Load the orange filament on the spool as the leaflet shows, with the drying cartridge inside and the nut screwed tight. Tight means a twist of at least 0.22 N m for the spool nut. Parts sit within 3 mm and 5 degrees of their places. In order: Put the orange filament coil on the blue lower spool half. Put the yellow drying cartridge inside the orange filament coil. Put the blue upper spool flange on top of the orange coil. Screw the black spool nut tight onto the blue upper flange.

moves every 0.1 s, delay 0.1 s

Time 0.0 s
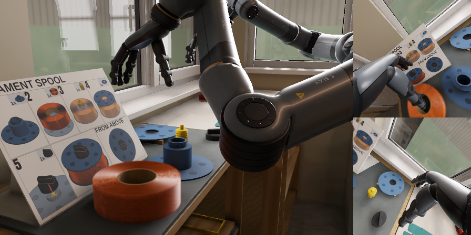C514 R528522546500600499408501538096t517487622i529606624m506607625r482607621e629510566 L484525445500600499592500461096t517513622i529394623m506393625r482393621e530536369

hold
R500500499 L500500499
R499501496 L499500498e501496493
R497501491 L498501495e502493488
R495501486499500500500 L498501493501500500500e503494487
R493502481 L497502490e504496487
R491503477499500501500 L496502488501499499500e505496485
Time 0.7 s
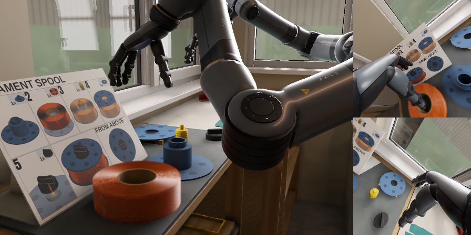C514 R527522543500600499408501538096t517487622i529606624m506607625r482607621e627511566 L484525443500600499592500461096t517513622i529394623m506393625r482393621e531534365

R490504473499501501500 L496503487502499499500e507494482
R489505470498501501500 L496503485e508495481
R489506467 L495505483502500500500e509500484
R489507464498500501500 L492507482502499499500e510504485
R487507462498501501500 L492508481502499499500e511505485
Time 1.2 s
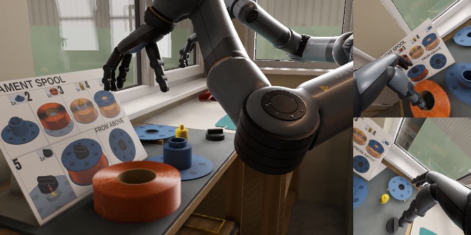C514 R521525528499600496408501539096t517487622i529606623m506607625r482607621e616513563 L481527435501600502593500462096t517513622i529394623m506393625r482393621e535532356

R484507460498501501500 L493509480502499499500e512507485
R484508459498501501500 L493509479502499499500
R485510460497500502500 L492510478503499499500
R486512461497501502500 L493510478503499499500
R488512460497501502500 L495510479502499499500
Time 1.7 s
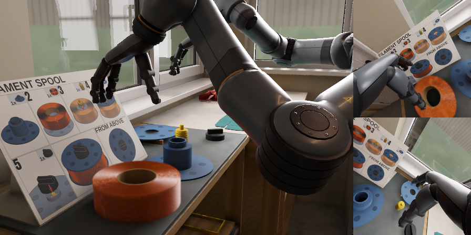C514 R512530505497600492409500541096t517487622i529606623m506607625r482607621e598517555 L477533423503600508593500464096t517513622i529394623m506393625r482393621e543537347

R488512460497501502500 L495510480502499499500
R486513461 L495511481503499499500
R486514462497501501500 L495513482503499499500
R487515463497501502500e481504482 L495514483503499499500
R487515465497500502500 L495515484503499499500
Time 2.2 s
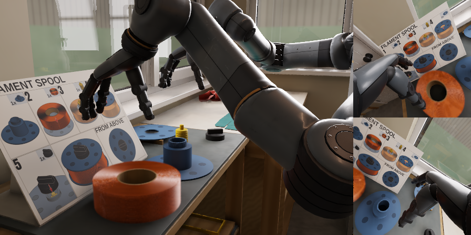C514 R506536485495599488409501542096t517487622i529606623m506607625r482607621e587520546 L475538414504599512594500465096t517513622i529394623m506393625r482393621e548540343

R487515468497501502500 L496515485503499499500
R488515470497501502500 L496515486503499499500
R490516472497501502500 L496514486502499499500
R492517474497501501500 L496514487502499499500
R492517475497501501500 L496514488503499499500
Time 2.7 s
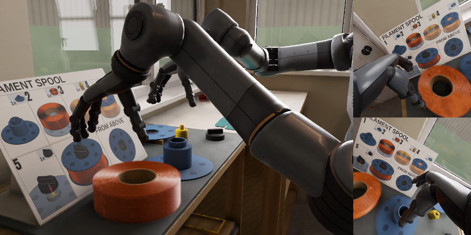C514 R499545467491598482410500544096t517487622i529606623m506607625r482607621e578524534 L472547405506598518594500467096t517513622i529394623m506393625r482393621e556546340

R491517477497501502500 L496515490503499499500
R492518479497500502500 L497515491502499499500
R493517482497501502500 L498515493502499499500
R494516485 L499514494502499499500
R495515486498501501500e497504492 L499513494502499499500
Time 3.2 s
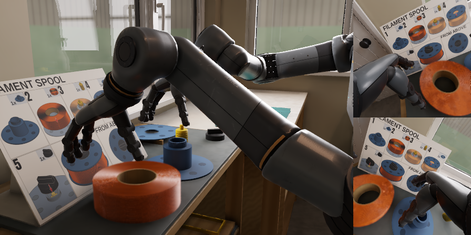C514 R495554456489597478411500545096t517487622i529606623m506607625r482607621e575528528 L470554401507597522595500469096t517513622i529394623m506393625r482393621e559549339

R496515487497500501500 L499512495502499499500
R496514490497501502500 L500512497502500499500
R497514492 L501511498502500500500
R497512493499500501500 L501510498502499500500
R498510495498500501500 L501510498
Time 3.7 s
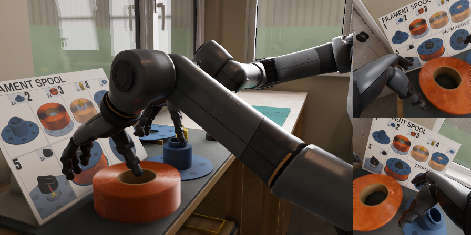C514 R492562449487596474411500546096t517487622i529606623m506607625r482607621e574532524 L470561399509596526595500469096t517513622i529394623m506393625r482393621e563553339

R499509496 L500508499501500499500
R500508497 L500506500
R500506499 L500505500501500500500
R499504500499501500500 L501504499
L501502499
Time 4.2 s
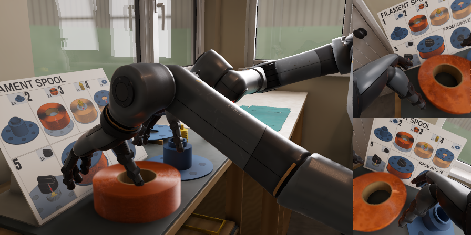C514 R492566447486595472411500547096t517487622i529606623m506607625r482607621e574534522 L470565398509595529595500470096t517513622i529394623m506393625r482393621e565555339

hold
hold
R500502501 L500502500
R500504501 L500505500
R500508501 L501509501
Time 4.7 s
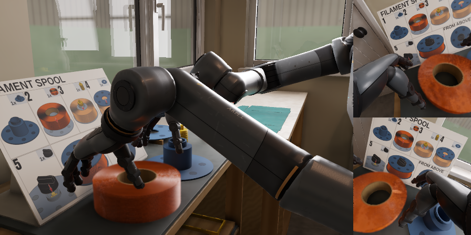C514 R491568447486595472412501547096t517487622i529606623m506607625r482607621e574535522 L470567398509595529595500470096t517513622i529394623m506393625r482393621e565555339

R500511500 L501511501
R500514499 L500513501
R500515499 L500515501
R501515500e502503501 L501515501
R501514500 L501514502
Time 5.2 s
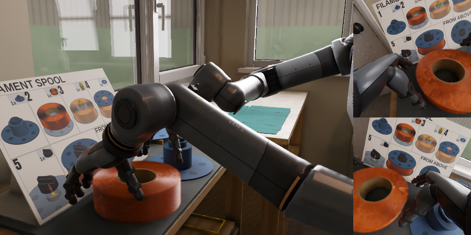C514 R491574447486595472412501547096t517487622i529606623m506607625r482607621e575538522 L471573398509595529595500470096t517513622i529394623m506393625r482393621e567557340

R500512500 L501512502
R500511499 L500510501
R500509499 L500508501
R500507499 L501506502
R500505498 L502504502
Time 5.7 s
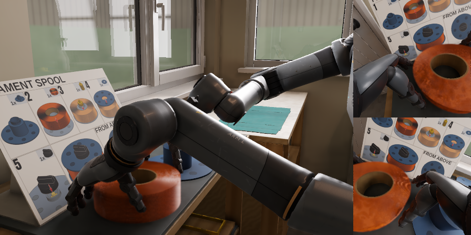C514 R491580447486595472412501547096t517487622i529606623m506607625r482607621e576540521 L471579399509595529595500470096t517513622i529394623m506393625r482393621e569559341

R499503498 L501503502
R499501497 L501502502
R499501497 L501501503
R499501497 L502500503
R499500497 L502500503
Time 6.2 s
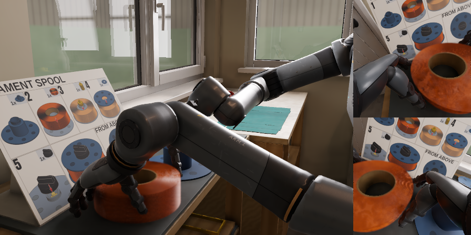C514 R491582445486595472412501547096t517487622i529606623m506607625r482607621e575540520 L471580401509595529595500470096t517513622i529394623m506393625r482393621e569560341

R499499497 L502500503
R499499497 L501500504
R499500497 L501500503
R499501498 L501500503
hold
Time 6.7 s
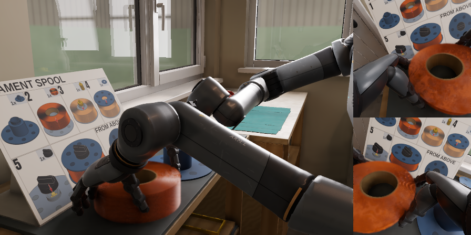C514 R490582444486595472412501547096t517487622i529606623m506607625r482607621e575540518 L472580402509595528595500470096t517513622i529394623m506393625r482393621e569560341

L501499502
hold
L501499501500500500500
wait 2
R500499499
hold
L501499502
R500499498 L501499503
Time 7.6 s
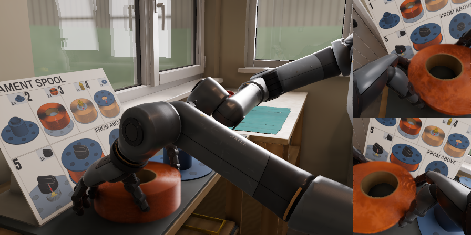C514 R490582444486595472412501547096t516487622i529606623m506607625r482607621e575540518 L472580402509595529596500471096t517513622i529393623m506393625r482393621e569560342

Rt501500500 L501500503i500501500
R500499497
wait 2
Rt502500500 Lt502500500i500502501
hold
Li500502501
hold
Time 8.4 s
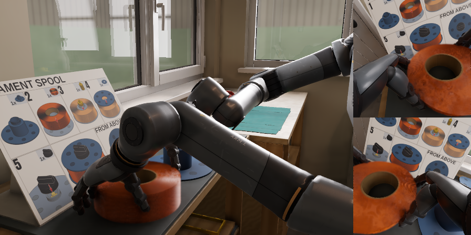C514 R490581443486595472412501548096t517487621i529607623m506607625r482607621e574540518 L472580403509595529596500471096t516514621i529393623m506393625r482393621e569560342

Lt502499501
R500500498 L502500502
R500500497t502501500i500499500 L502500503t503498501i500503501
R500500497 L502500503i500504501
R499499497 L502499503
R499497497 L502497502t503497501
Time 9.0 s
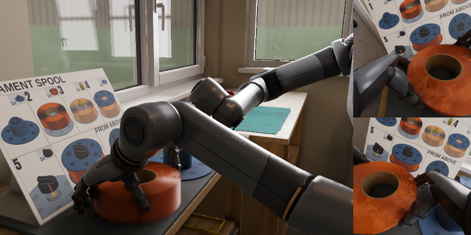C514 R490582443486595472412501548096t516487621i529607623m506607625r482607621e574540517 L472580403509595529596500471096t516514621i529393623m506393625r482393621e569560342

R500495498t503502501i500499501 L501495502
R500492498500499501500t504503501 L501493502i500504501
R500491498t504504501i500498501 L501491502t503498501i500505501
R501491499t505505502 L502491502i499506502
R501492498t505505501i500497501 L502492502t504498501i499508503
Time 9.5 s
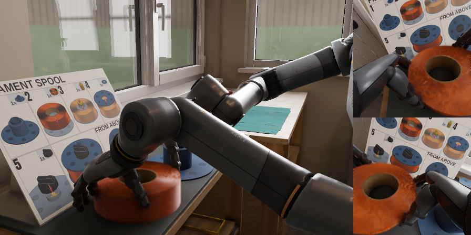C514 R490579443486595472412500547096t516488621i529607623m506607625r482607621e574539518 L472578403509595528596499471096t516513622i529395623m506393625r482393621e568559341

R500494498t505505502i500497501 L502494503t504497501i499509503
R500495497t506505501 L502495503i499508502
Rt506504501i500497501
hold
Rt507503501 Li499508502
Rt507503501 Lt503496501i499509502
Li499510502
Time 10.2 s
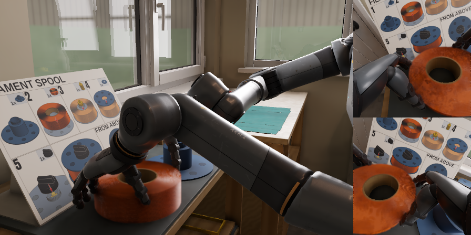C514 R490579443486595473411500546096t515488621i529607623m506607625r482607621e574539518 L472577403509596528596499471096t517514621i529397624m506393625r482393621e568559341

Rt508504501 Li499510503
Lt503495502i499511503
Ri500496501 Lt503494502
Rt509503501i500495501 Li499510502
Ri499494501
Ri499494502 Lt503493502i499508502
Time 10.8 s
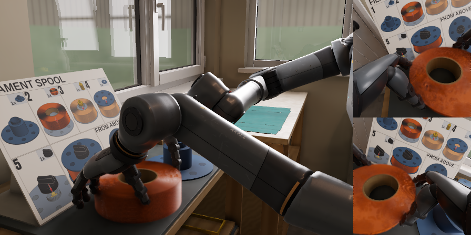C514 R490579443486595473411500546096t516488621i529606623m506607625r482607621e574539518 L472577403509596528596499471096t517514621i529399625m506393625r482393621e568559341

Rt509504501i499493502 Lt503494501
Rt510504501i499492502 L502497503i499509502
Ri499491502 Lt504496501
Ri499489503 Lt504496501i499509502
Ri499489503 Lt504497501
Ri499488503 Li499509502
R500496497i499488503
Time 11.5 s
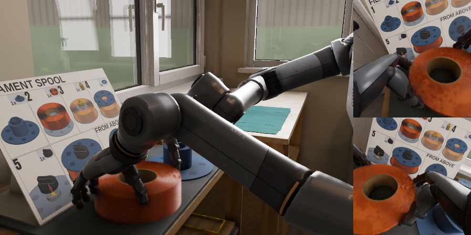C514 R490578443485595473411500546096t517487621i529602625m506607625r482607621e574539518 L472577403509596528596499471096t516513621i529398625m506393625r482393621e568559341

Lt505496501
Li499509502
Li499510502
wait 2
Rt508505502 Li499512503
Lt506497501
R501497497t507506502
R501498498498500500500t507506502 L502498502502501500500t506496501i499511502
R502499500497500501500t507506501 L501498501503501500500i499510502
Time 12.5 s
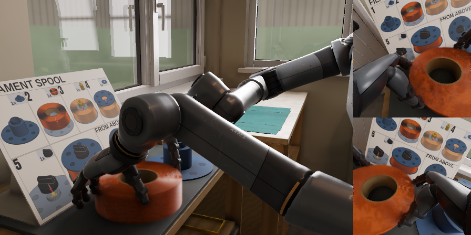C514 R490578444485595472411500547096t518486621i528600625m506607625r482607621e574539518 L472577402510595529596499471096t517513621i529399625m506393625r482393621e568559341

R502499501496500501500 L499499499504500499500
R503500503496500501500t506505501i499492501 L499500498504500499500i499509502
R502502503495500502500t504504501i499494501e505503508 L499502497505500499500
R502504502495501502500 L499505497505500498500i499506501
R502506502495501502500t501504501i500496501 L499507497505500498500t501497501i500504501
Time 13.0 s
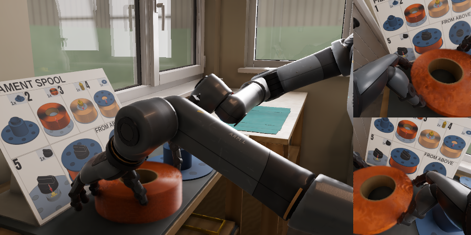C514 R491579445482592466412500547095t522489622i528595626m506607625r482607621e577541522 L472577401511593536595500470095t521511622i528405626m506393625r482393621e569560342

R501507502496500502500t499504501i500497501 L500508498505500498500
R500508501496500502500t498503501i500499500 L501508500504500499500t499498500i500500499
R500506500497500502500t497502501i500501500 L501507501503500499500i500499499
R500504500498500501500i500503499 L501505502502500499500t498499500i500498499
R500503499t498501500i500503499 L501503502i500498500
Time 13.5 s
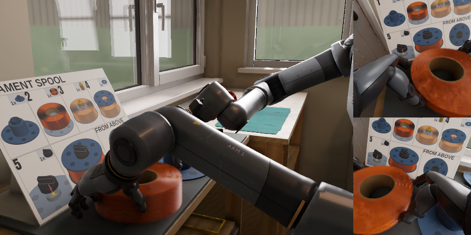C514 R491582445479589460412500547092t520492623i528595627m506607625r482607621e580544524 L472581401513590542595500470094t520509622i528404626m506393625r482393621e571562342

R499502499499500500500t498497500i500503499 L501502502t499499500
R499500498t498495499i501506499 L501501502t499499500
R499500497i501506499 L502500503i500501500
R499500496i501507498 L502500505
R499500497 L503500506
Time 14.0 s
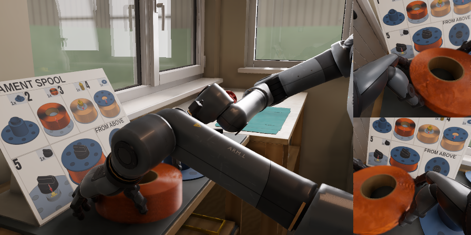C514 R490583444479589459412501547096t516487622i529604624m506607625r482607621e580545523 L472581402513590542596500471095t517509622i528401625m506393625r482393621e571562343

R499500496i500503499 L503499506
R499499495i500503499 L503499506i500503501
R499499494t503501501i500503499 L503499507
R499499494 L503499507t503499501i500504501
Rt506503501 Li500505501
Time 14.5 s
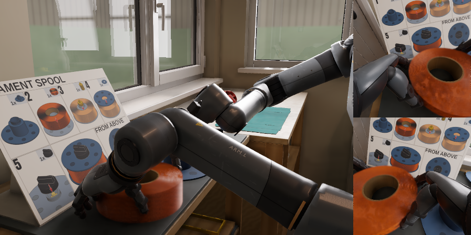C514 R490583443479589460412501547096t513484620i529609622m506607625r482607621e579545522 L473581403513590542596499471096t515509622i528400625m506393625r482393621e571563343

Rt506504502i500498501 Lt505499501
Rt507506503
Rt508507503i500497501 Lt506499500i499505501
Rt508507503i500496501 Li499506501
Rt509508503i500496502 Lt507499500
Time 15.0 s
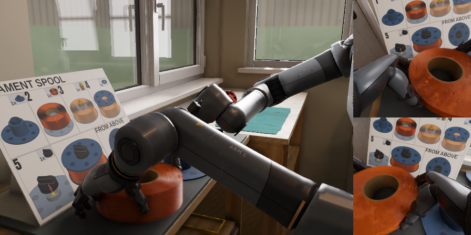C514 R490583443479589459412501547096t514484620i529609622m506607625r482607621e579545522 L473581403513590542596499471096t515509622i528400625m506393625r482393621e571563343

hold
R500497495t510509504i499495502 L502498506t507500501i499507502
R500496495t510510504i499494503 L502497506t508500501i499508502
R499494495i499493503 L502495506i499508502
R499492495t511511504i499492503 L503493506
R499490494i499492503 L503491506
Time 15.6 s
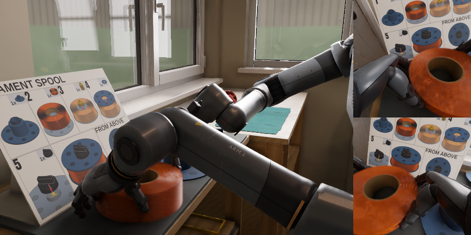C514 R490582443480589460412501547096t514484621i529609622m506607625r482607621e579545522 L472581403513590542596499471096t516511622i528401625m506393625r482393621e571562343

R500490494t512512504i499492503 L504490506t508498500
R501490494i499491503 L504490506i499508502
R500490493t513513504 L504491506
R500491493t513514504i499491503 L504492506i499507501
Ri499490503 Lt508499501
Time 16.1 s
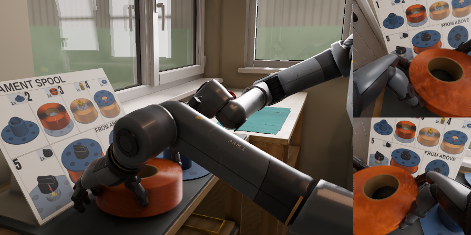C514 R490580443480589460412501547096t515484621i529608623m506607625r482607621e579544522 L472578403513590541596499471096t517510621i528401626m506393625r482393621e570562342

Rt513515505 L504496506i499506501
R499494494t514515505 Li499508502
Rt514516505i499489503 Lt509498501i499508502
Rt514516505 Li499507502
R500495493t514516505i499488504 Li499507501
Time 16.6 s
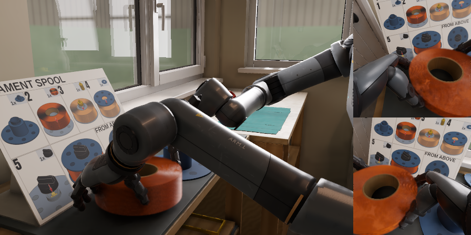C514 R490579443480589460411501546096t515485621i529608623m506607625r482607621e579544523 L472577403513590541596499471096t518511622i528400625m506393625r482393621e570561342

Rt515517505 Li499506501
Li499505501
Ri499487504 Li499506501
hold
Ri499487504
Rt515517504 Li499508502
Ri499486504 Lt507499500i499509502
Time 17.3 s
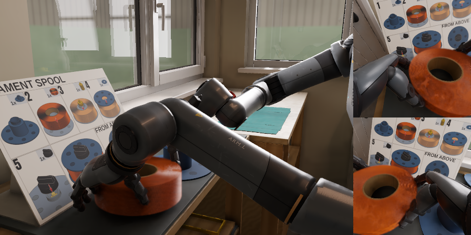C514 R490579443479589460411500546096t516486621i529607623m506607625r482607621e579544523 L472577402514590541596499471096t518510622i528400625m506393625r482393621e570561342

hold
Rt515518504 Li499507501
Rt515518504 Li499508502
Li499507502
Rt515518504
Rt515519505 Li499507501
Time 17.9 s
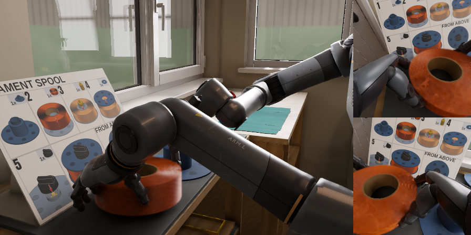C514 R490579443479589460411500546096t517486621i529607623m506607625r482607621e579544523 L472577402514590541596499471096t518510621i528400625m506393625r482393621e570561342

hold
Li499506501
Rt515520505i499486504 Li499508502
Lt507499501i499509502
hold
Li499508502
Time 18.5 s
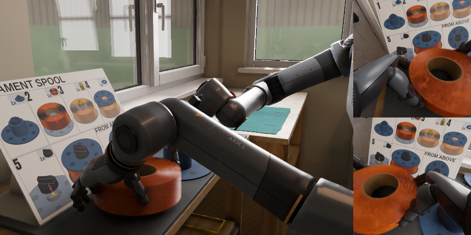C514 R490579443479589460411500546096t517487622i529607623m506607625r482607621e579544523 L472577402513590541596499472096t518511622i528400625m506393625r482393621e570561342

Ri498485504 Li499508502
hold
Rt515518504 Li499507501
Rt515517504 Lt506498500
Rt515516504i498485504 Li499506501
Li499508502
Ri498485504 Li499510502
Li499510502
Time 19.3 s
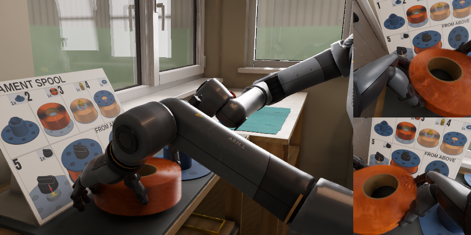C514 R490579443479589460411500547096t517486622i529606624m506607625r482607621e579544523 L472577402514590541596499472096t517510621i528400625m506393625r482393621e570561342

Rt515517504 Li499509502
Li499508502
hold
Li499509502
Rt515518504
Li499508502
Rt514518504
hold
Rt514519504 Li499508501
Li499507501
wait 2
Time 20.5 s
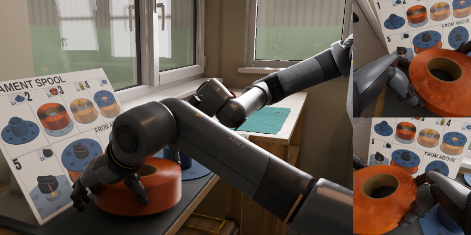C514 R490580443479589460411500546096t517486622i529606624m506607625r482607621e579544523 L472577402514590541596499472096t517510621i529399625m506393625r482393621e570561342

Lt507499501
Rt514519505 Li499508502
Li499509502
R499494493t514520505
L504496508i499509502
R499492494e495494497 L504495508
R499490494 L504492508
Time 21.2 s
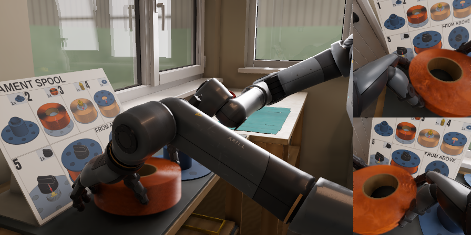C514 R490579443479589460411500546096t517487622i529606623m506607625r482607621e578543523 L472577402513590541596499472096t517511622i528400625m506393625r482393621e569561342

R499487494 L505490508i499510502
R499485494 L505488508
R500483494t513520504 L505487509
R500482494t513519504 L505485509
R501481494t513518504 L506484510
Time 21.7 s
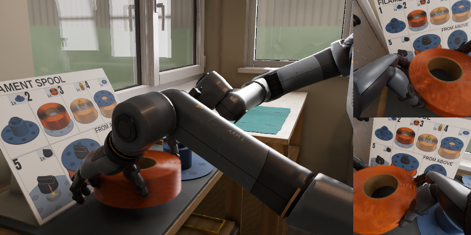C514 R490574444479589460411500546096t517487622i529606624m506607625r482607621e578541524 L472572403513590541596499472096t517511622i528400625m506393625r482393621e568560342

R501481495 L507483510
R501481497 L507483511
R502481498 L507484512
R503483499 L507485513
R503484501 L508485515
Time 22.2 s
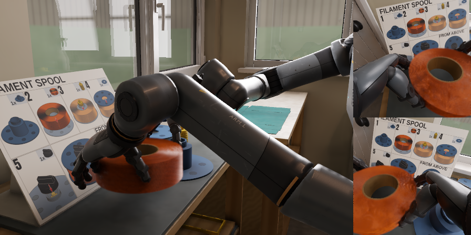C514 R491567446479589460411500546096t517487622i529606624m506607625r482607621e578539526 L473565405513590541596499472096t517511622i528400625m506393625r482393621e566558342

R503484503 L508485517
R504484504e500492506 L509486518
R505486505 L510487519
R506487507 L512488520
R506488509 L513489522
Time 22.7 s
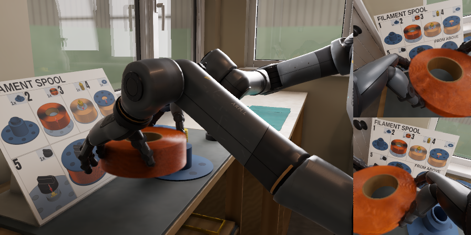C514 R493562451479589460411500546096t517487622i529606624m506607625r482607621e579537530 L475560410514590541596499472096t517511622i528400625m506393625r482393621e564557342

R507489511 L513490524
R507490513 L513491526
R507491514 L514493527
R508492515 L514495529
R509493516e511496514 L514495530
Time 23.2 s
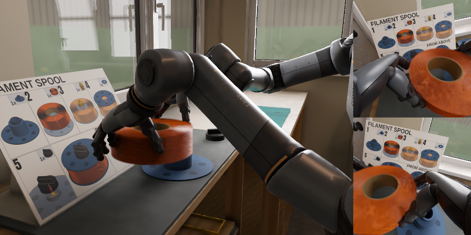C514 R497559462479589460411500546096t517487622i529605624m506607625r482607621e586537539 L480557421513590541596499472096t518511622i528400625m506393625r482393621e561558345

R510493516 L515494531
R510493517t514518504 L517494532t506498500
R510494518t514517504 L518496532
R510494517 L517497531
R509495516t514517504 L516499530
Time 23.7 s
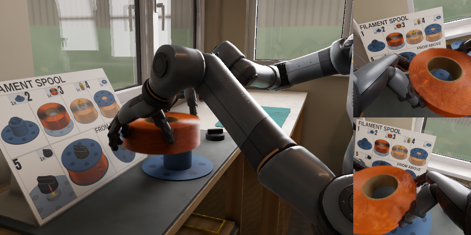C514 R502558474479589460411500546096t517486622i529605624m506607625r482607621e594536547 L485556433513590541596499472096t517510621i528400625m506393625r482393621e558558348

R509496515t514516504 L515498529
R509497514 L515498527
R509497513t514515504e513496510 L515497525
R508498511e512495509 L514497523
R507497509t514515504 L512497522
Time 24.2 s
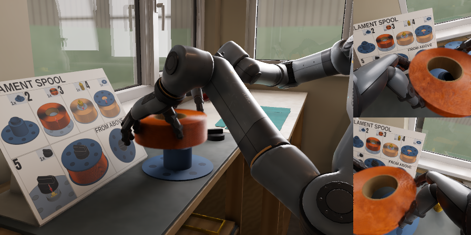C514 R508558486479589460412500547096t517485621i529604624m506607625r482607621e605535555 L491557444514590541596498472096t517510621i528400625m506393625r482393621e555560353

R505497507 L510497520
R505497504i499487503 L510499518
R505498502 L510499516
R503497501t514515504 L509498514
R502497499 L508498512502502501500
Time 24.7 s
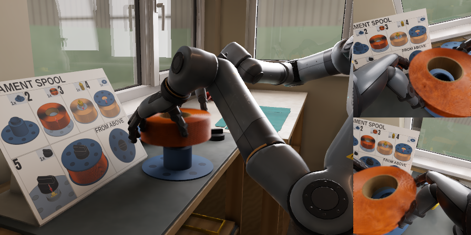C514 R511559491479589460412500547096t517485621i529604624m506607625r482607621e611534558 L493558450514590541596499472096t517511621i528400625m506393625r482393621e553561356

R501497497t513514504i499487503 L507499511
R500497496i499486503 L507498510
L507498509
R500496493
R500496493
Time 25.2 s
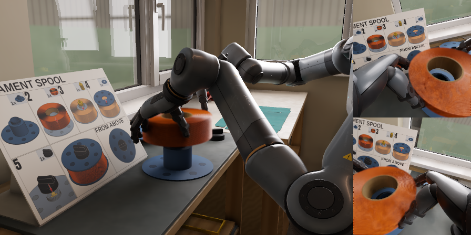C514 R511559493479589460412500547096t517485621i529604624m506607625r482607621e612534558 L494559452514590541596498472096t517511621i528400625m506393625r482393621e553561357

R500496493 L506497507
Lt507498501
Rt513516504
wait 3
Rt513515504
hold
Rt512514504
Li499509502
Rt512513504
Li499508502
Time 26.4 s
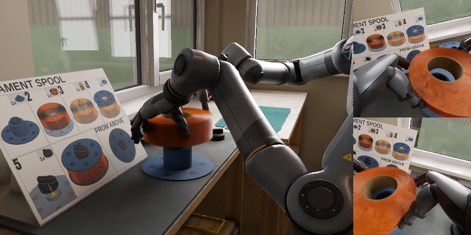C514 R511559493479589460412500547096t517484621i529603624m506607625r482607621e613534559 L494559452514590541596498472096t517511621i528401626m506393625r482393621e553561357

Rt512513504 Li499507501
hold
Rt512512503 Li499506501
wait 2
Rt512511503
Rt511510503 Li499508502
Rt511509502
Rt511508502 Li499509502
Rt511507502 Li499508501
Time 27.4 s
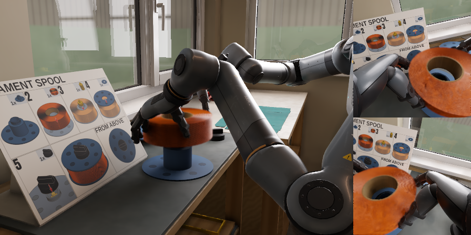C514 R511559493479589460412500547096t517485621i529604624m506607625r482607621e613534559 L494559452514590541596498472096t517511622i528400625m506393625r482393621e553561357

Rt511506501
hold
hold
R500497492 Li499508502
L505497507i499509502
R499499492 L505498507
